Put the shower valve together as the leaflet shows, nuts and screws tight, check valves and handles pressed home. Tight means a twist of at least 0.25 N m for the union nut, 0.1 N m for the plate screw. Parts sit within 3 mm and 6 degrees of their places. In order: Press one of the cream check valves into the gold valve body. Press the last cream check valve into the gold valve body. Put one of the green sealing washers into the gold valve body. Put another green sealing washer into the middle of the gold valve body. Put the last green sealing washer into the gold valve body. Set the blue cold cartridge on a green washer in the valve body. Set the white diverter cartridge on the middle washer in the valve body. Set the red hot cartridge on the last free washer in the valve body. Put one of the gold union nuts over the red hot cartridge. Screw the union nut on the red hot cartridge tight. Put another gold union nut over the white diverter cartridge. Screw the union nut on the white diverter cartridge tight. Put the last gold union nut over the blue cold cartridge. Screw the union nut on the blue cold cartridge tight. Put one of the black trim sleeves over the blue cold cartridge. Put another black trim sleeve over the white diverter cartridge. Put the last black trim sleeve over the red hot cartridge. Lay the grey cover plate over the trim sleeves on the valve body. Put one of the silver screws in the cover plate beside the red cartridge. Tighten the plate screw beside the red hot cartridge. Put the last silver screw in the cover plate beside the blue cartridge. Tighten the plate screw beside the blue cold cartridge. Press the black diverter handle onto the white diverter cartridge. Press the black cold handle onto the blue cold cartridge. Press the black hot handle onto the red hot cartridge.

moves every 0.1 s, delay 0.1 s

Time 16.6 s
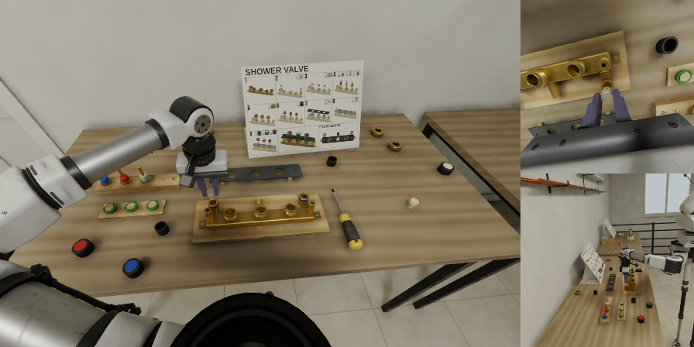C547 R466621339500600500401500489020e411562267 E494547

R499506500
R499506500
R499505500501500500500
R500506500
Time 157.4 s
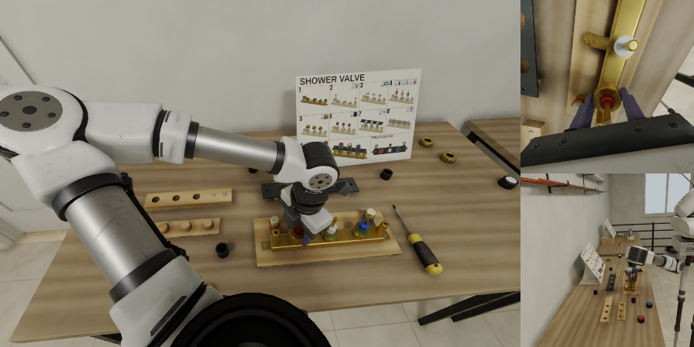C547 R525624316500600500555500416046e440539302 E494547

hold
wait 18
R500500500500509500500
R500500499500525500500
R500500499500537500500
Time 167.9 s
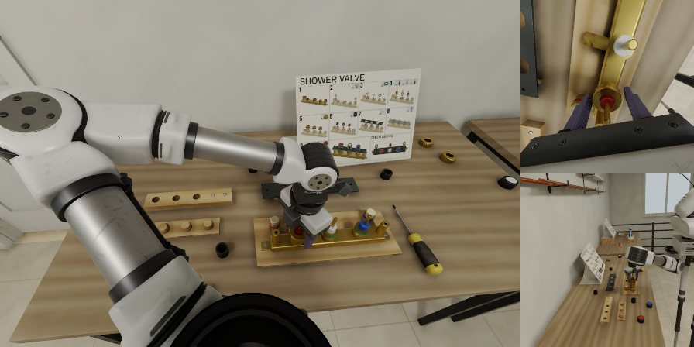C547 R525624316500600500555500416057e439539302 E494547

R500500500500500500506
R500500500500500500506
R500500500500500500506
R500500500500500500506
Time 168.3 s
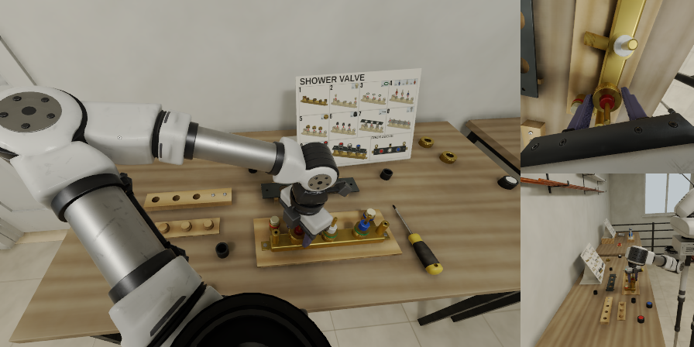C547 R525624316500600500555500416049e439539302 E494547

R500500500500500500506
R500500500500500500506
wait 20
R500500500500509500500
R500500500500525500500
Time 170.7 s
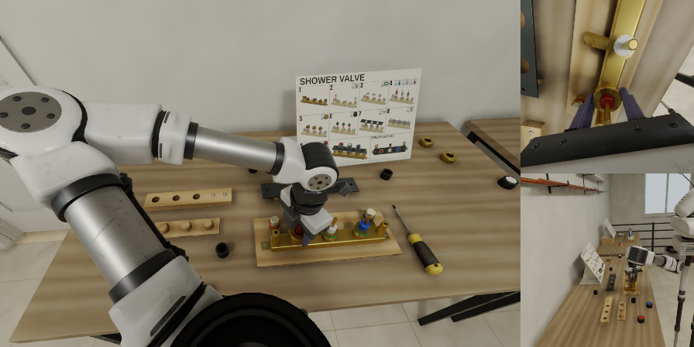C547 R525624316500600500555500416046e439539302 E494547

R500500500500538500500
R500500499500542500500
R500500499500543500500
R500500500500543500500
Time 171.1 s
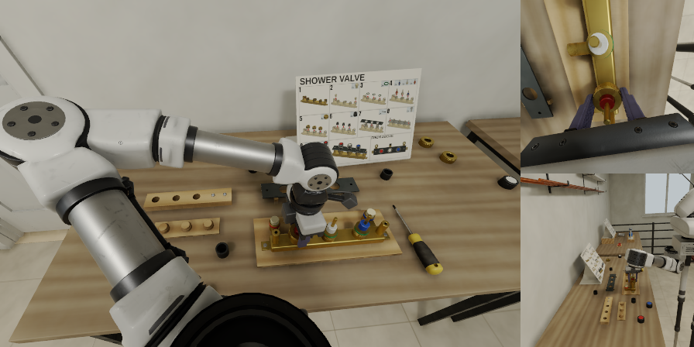C547 R525624316500600500514500401046e438543303 E494547

R500500500500543500500
R500500500500543500500
R500500500500543500500
R500500500500543500500
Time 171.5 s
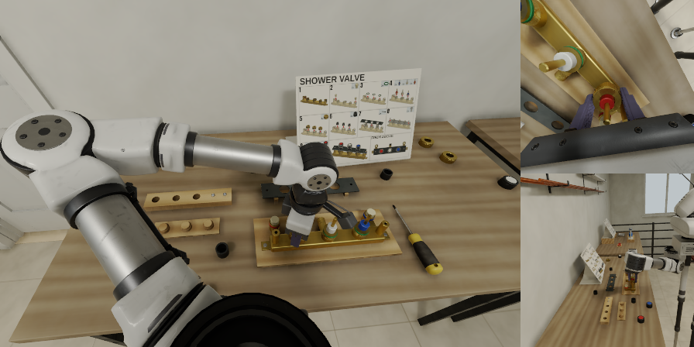C547 R525624316500600500456500410046e437549305 E494547

R500500500500543500500
R500500500500543500500
R500500500500543500500
R500500500500543500500
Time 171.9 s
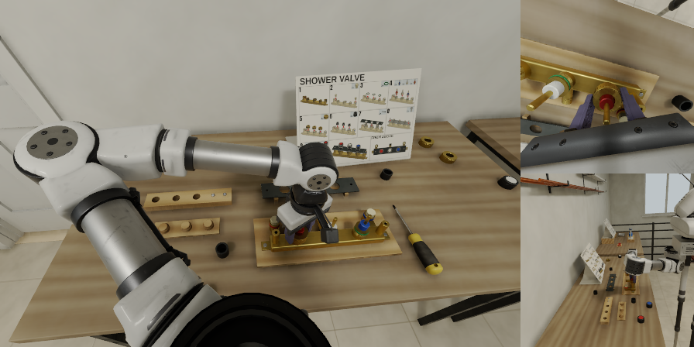C547 R525624316500600500413500451046e436553306 E494547

R500500500500543500500
R500500500500543500500
R500500500500543500500
R500500500500542500500
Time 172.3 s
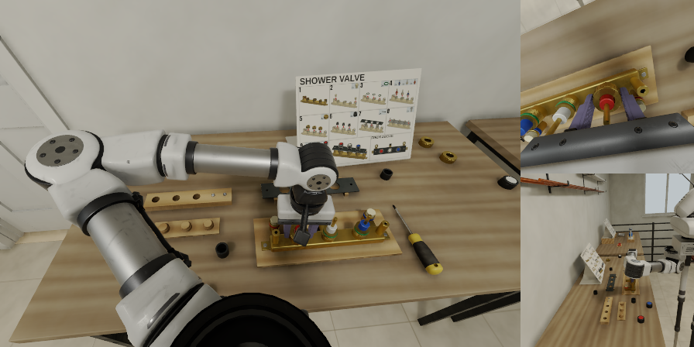C547 R525624316500600500400500509046e435558306 E494547

R500500500500542500500
R500500500500543500500
R500500500500543500500
R500500500500534500500
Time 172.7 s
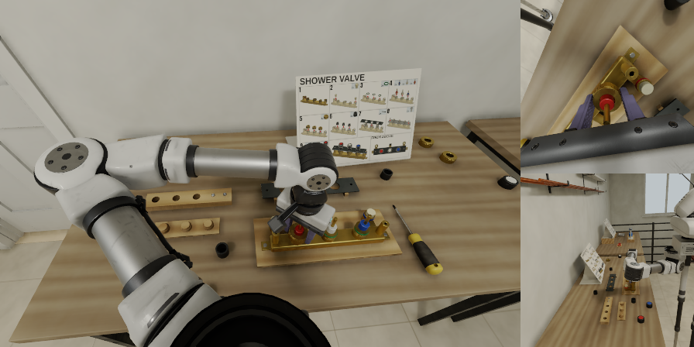C547 R525624316500600500422500563046e435562307 E494547

R500500500500518500500
hold
hold
R500500500500500500524
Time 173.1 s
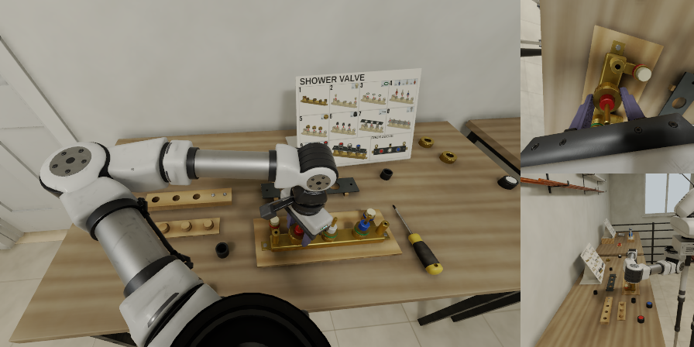C547 R525624316500600500445500584046e435564307 E494547

hold
hold
hold
hold
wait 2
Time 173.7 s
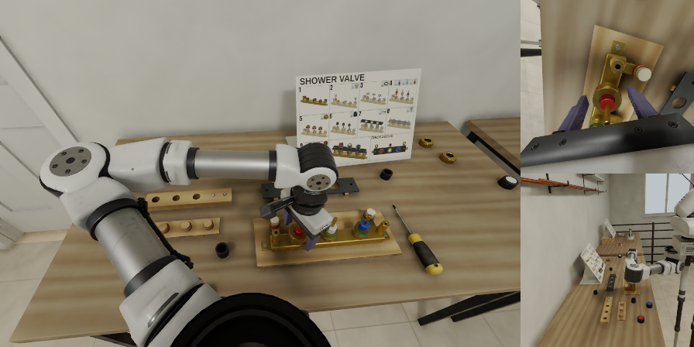C547 R525624316500600500445500584070e435564307 E494547

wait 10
R500500500500493500500
R500500500500481500500
R500500500500471500500
R500500500500467500500
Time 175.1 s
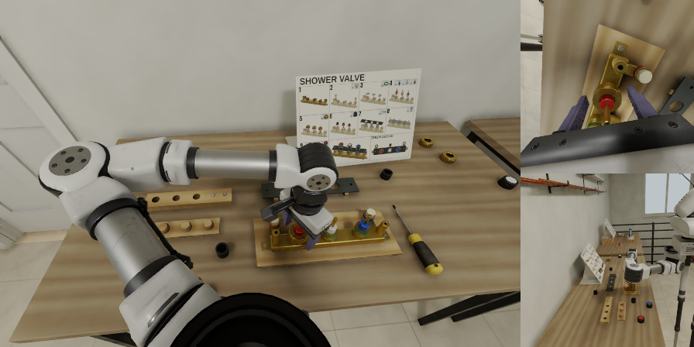C547 R525624316500600500440500580070e435563307 E494547

R500500500500466500500
R500500500500467500500
R500500500500467500500
R500500500500467500500
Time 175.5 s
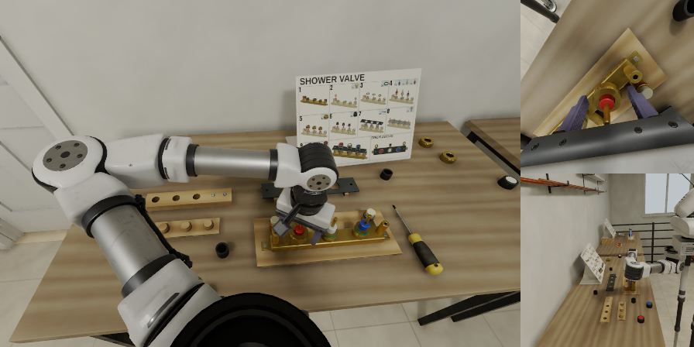C547 R525624316500600500408500540070e435560307 E494547

R500500500500467500500
R500500499500467500500
R500500499500467500500
R500500500500467500500
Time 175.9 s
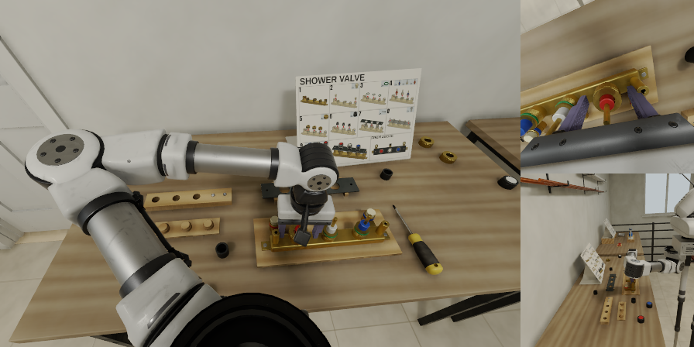C547 R525624316500600500400500501070e436557306 E494547

R500500500500467500500
R500500500500466500500
R500500500500467500500
R500500500500467499500
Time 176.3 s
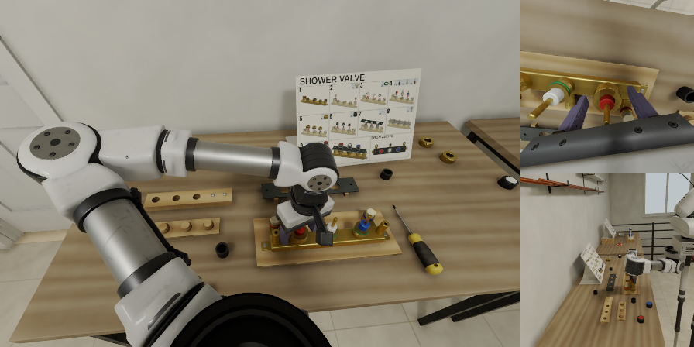C547 R525624316499600500413500451070e436553306 E494547

R499500500500467499500
R499500500500467500500
R500500500500467500500
R501500500500467500500
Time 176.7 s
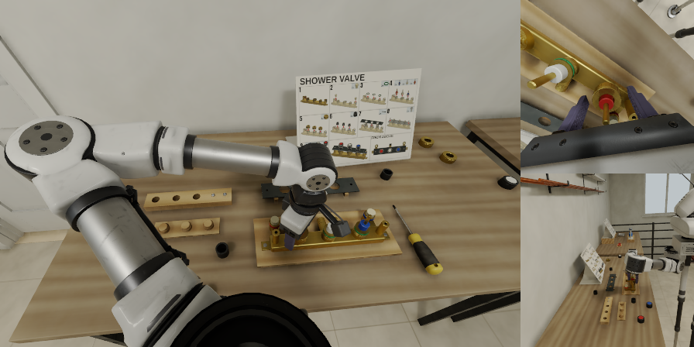C547 R525624316500600500444500417070e436550304 E494547

R501500500500467500500
R500500500500467500500
R500500500500467500500
R500500500500467500500
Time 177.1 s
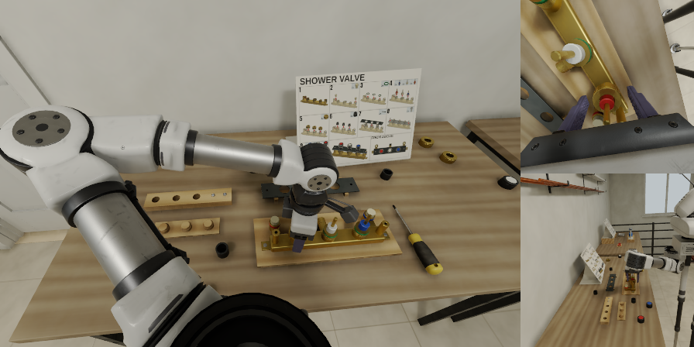C547 R525624316500600500487500401070e437546304 E494547

R500500500500467500500
R500500500500467500500
R500500500500466500500
R500500500500473500500
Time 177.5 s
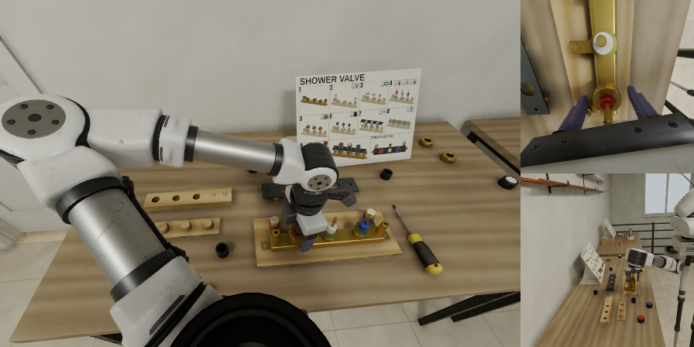C547 R525624316500600500533500406070e439541303 E494547

R500499500500486500500
hold
hold
hold
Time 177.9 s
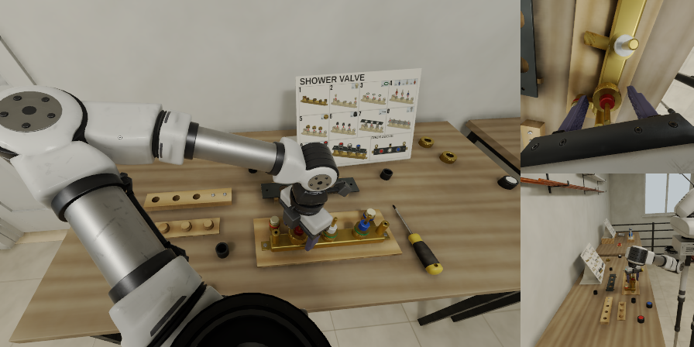C547 R525624316500600500555500416070e439539302 E494547

hold
hold
hold
R500500500500500500496
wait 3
R500500500500500500496
hold
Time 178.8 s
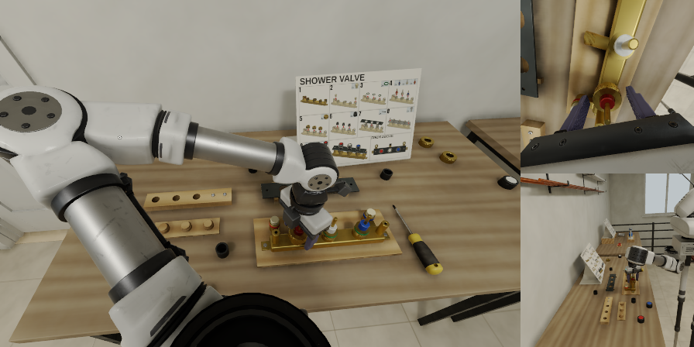C547 R525624316500600500555500416066e439539302 E494547

R500500500500500500496
hold
R500500500500500500496
hold
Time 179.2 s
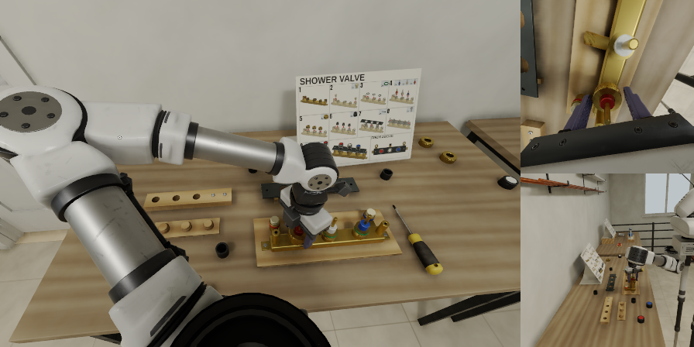C547 R525624316500600500555500416058e439539302 E494547

R500500500500500500496
hold
R500500500500500500496
hold
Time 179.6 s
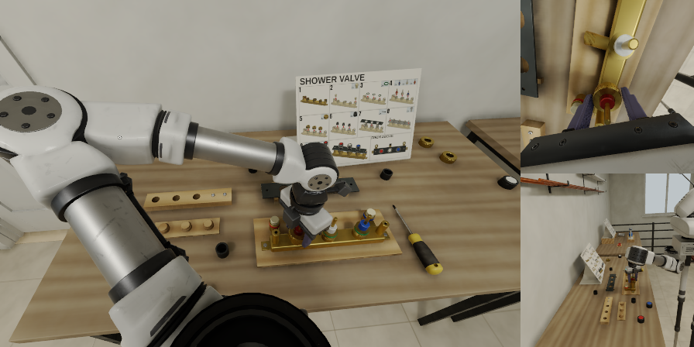C547 R525624316500600500555500416050e439539302 E494547

R500500500500500500496
hold
hold
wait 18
R500500500500509500500
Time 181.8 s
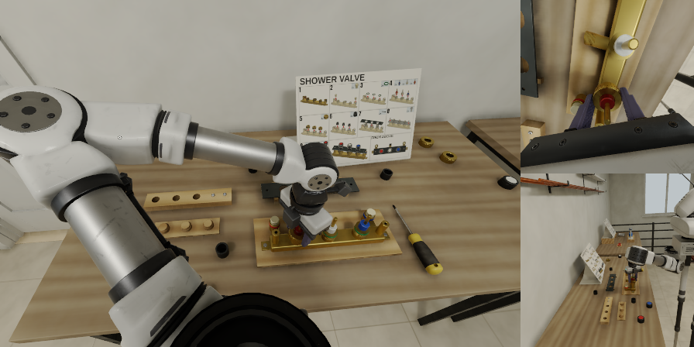C547 R525624316500600500555500416046e439539302 E494547

R500500500500525500500
R500500500500538500500
R500500500500542500500
R500500500500543500500
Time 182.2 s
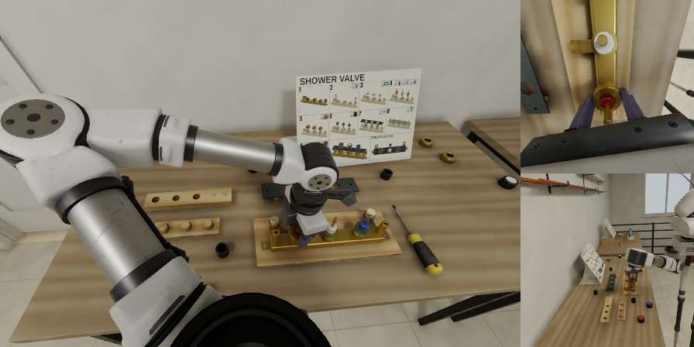C547 R525624316500600500529500404046e438542303 E494547

R500500500500543500500
R500500500500543500500
R500500500500543500500
R500500500500543500500
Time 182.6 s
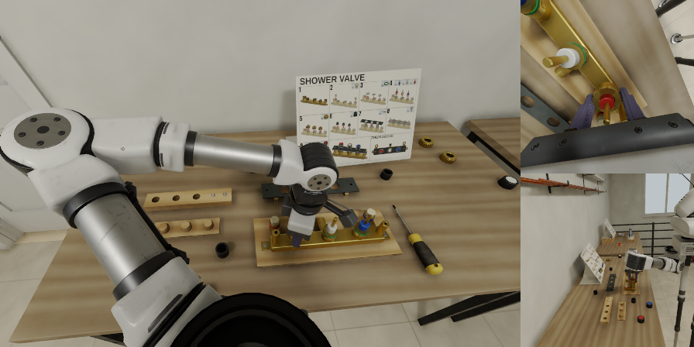C547 R525624316500600500463500407046e437547304 E494547

R500500500500543500500
R500500500500543500500
R500500500500543500500
R500500500500543500500
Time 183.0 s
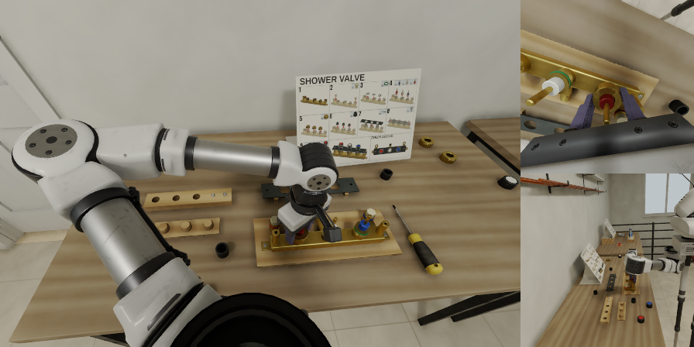C547 R525624316500600500417500444046e436552305 E494547

R500500500500543500500
R500500500500543500500
R500500500500543500500
R500500500500542500500
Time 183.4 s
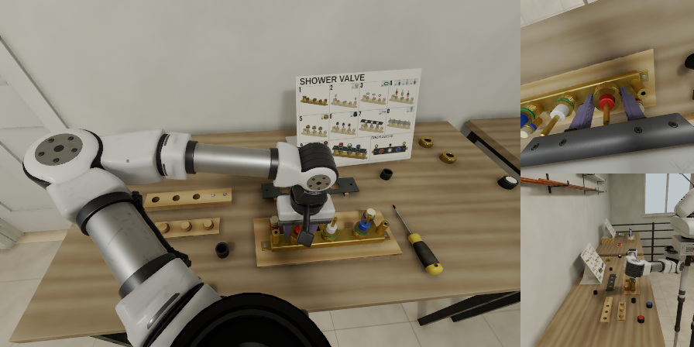C547 R525624316500600500400500501046e435557306 E494547

R500500500500542500500
R500501500500543500500
R500501500500543500500
R500500500500543500500
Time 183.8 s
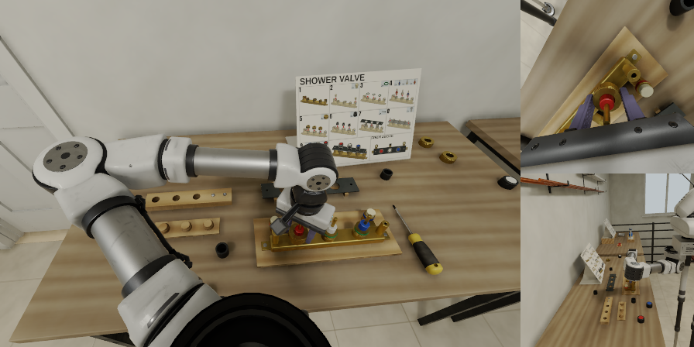C547 R525624316500600500418500557046e435561307 E494547

R500500500500534500500
R500500500500518500500
hold
hold
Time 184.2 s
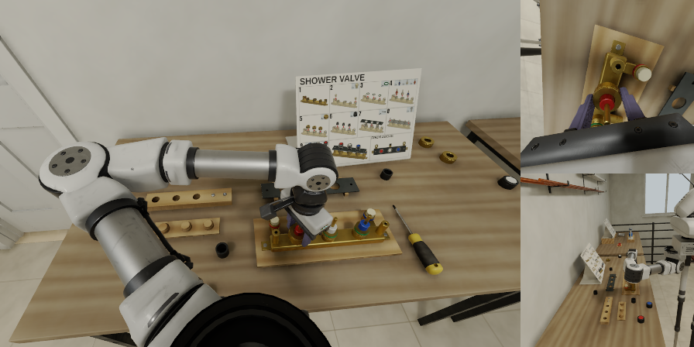C547 R525624316500600500445500583046e435563307 E494547

R500500500500500500524
hold
hold
hold
hold
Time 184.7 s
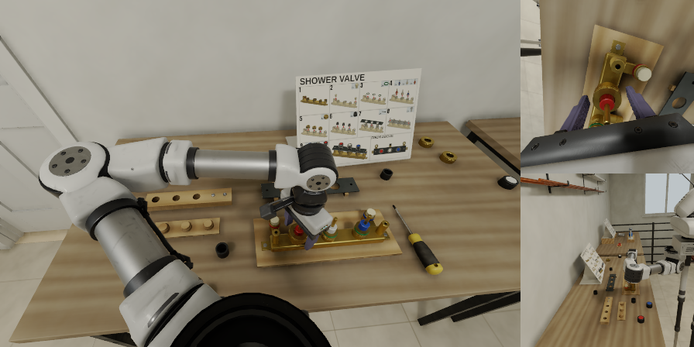C547 R525624316500600500445500584070e435563307 E494547

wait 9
R500500500500500500496
hold
hold
hold
hold
R500500500500500500496
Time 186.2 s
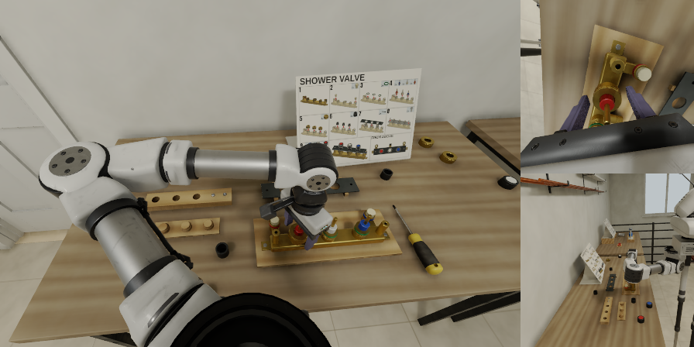C547 R525624316500600500445500584066e435563307 E494547

hold
R500500500500500500496
hold
R500500500500500500496
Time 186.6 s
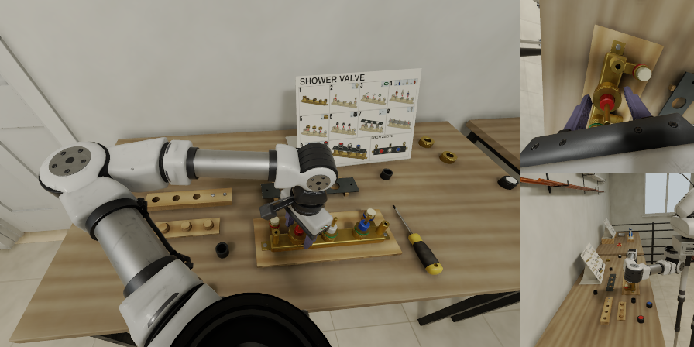C547 R525624316500600500445500584058e435563307 E494547

hold
R500500500500500500496
hold
R500500500500500500496
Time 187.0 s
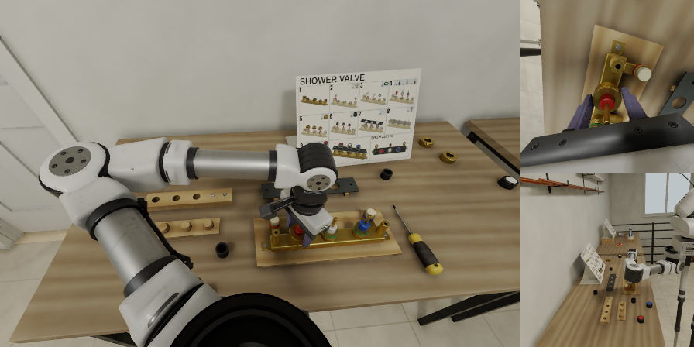C547 R525624316500600500445500584050e435563307 E494547

hold
R500500500500500500496
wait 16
R500500500500500500524
hold
hold
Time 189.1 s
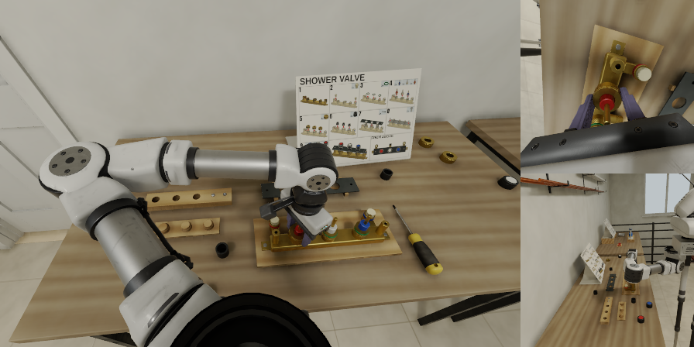C547 R525624316500600500445500584046e435563307 E494547

hold
hold
hold
hold
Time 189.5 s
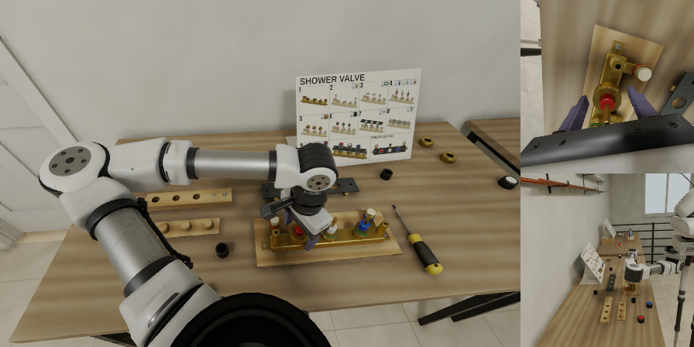C547 R525624316500600500445500584070e435563307 E494547

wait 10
R500500500500493500500
R500500500500481500500
R500500500500471500500
R500500500500467500500
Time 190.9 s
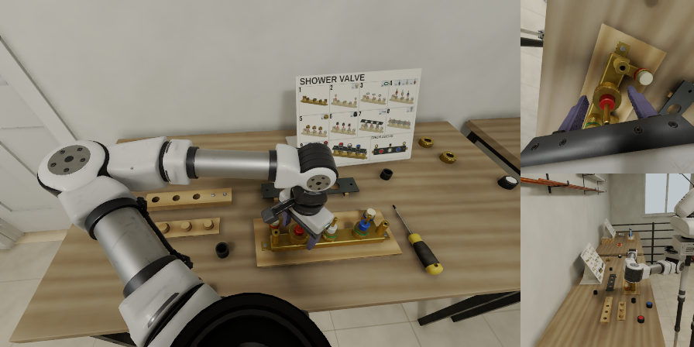C547 R525624316500600500432500573070e435563307 E494547

R500500500500466500500
R500500500500467500500
R500500500500467500500
R500500500500467500500
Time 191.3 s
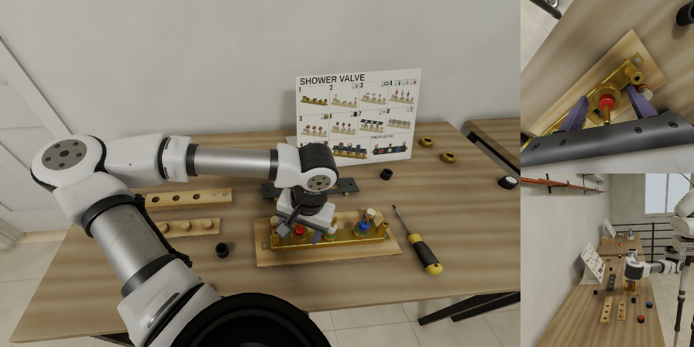C547 R525624316500600500406500535070e435560307 E494547

R500500500500467500500
R499500500500467500500
R500500500500467500500
R500500500500467500500
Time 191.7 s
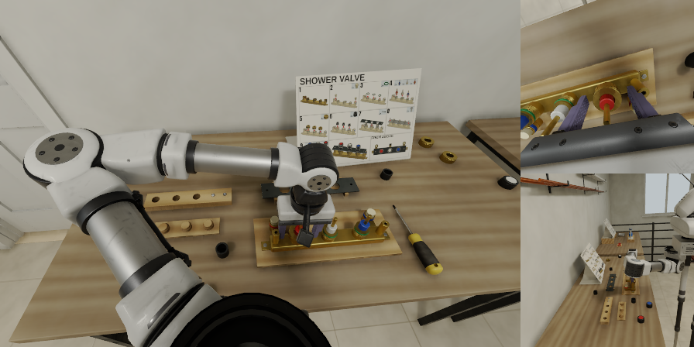C547 R525624316500600500401500489070e436556306 E494547

R500500500500467500500
R500500500500467500500
R500500499500467500500
R500500499500467500500
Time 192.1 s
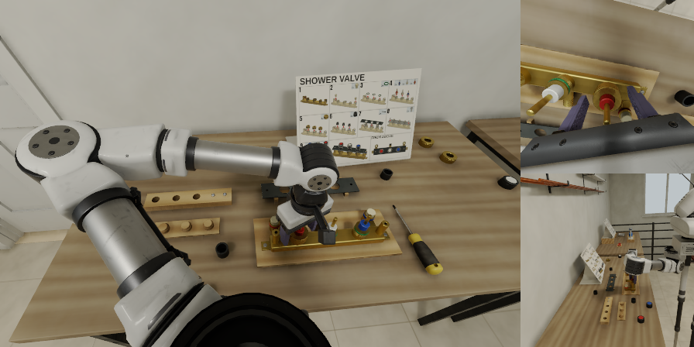C547 R525624316499600500416500446070e436553306 E494547

R500500500500466500500
R500500501500466499500
R500500500500467500500
R500500500500467500500
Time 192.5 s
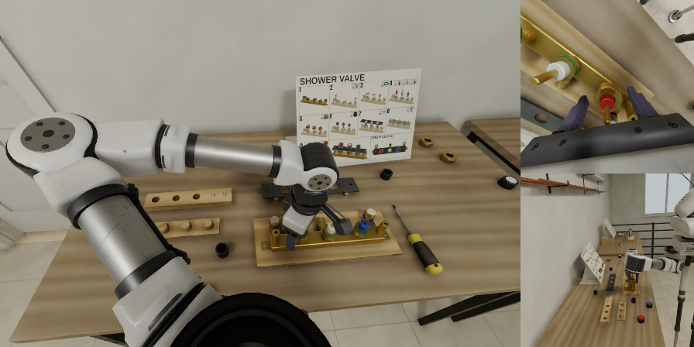C547 R525624316500600500450500413070e437549305 E494547

R501500500500467500500
R500500500500467500500
R500500500500467500500
R500500500501467500500
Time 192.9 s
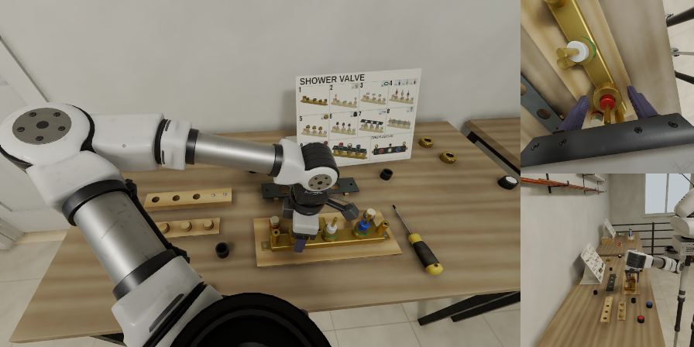C547 R525624316499600500488500401070e438545304 E494547

R500500500501467500500
R500500500500467500500
R500500500500467500500
R500500500500474500500
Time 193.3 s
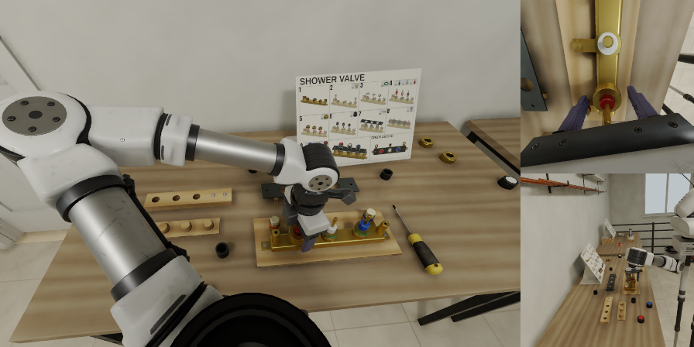C547 R525624316499600500539500408070e439541303 E494547

R500499499500486500500
hold
R500500500
hold
